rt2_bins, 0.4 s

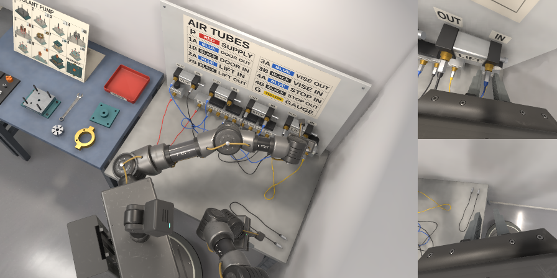R 408 -119 280, 43 -21 -88, -43 -90 0, 28. L 788 210 211, 52 35 -78, 69 -70 15, 24. Base. Camera 109 -330 1692, 18 40 -90, 94 -32 5

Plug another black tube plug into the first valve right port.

0 128 128 128 128 128 128 190 126 126 130 128 128 128 189 128 128 128
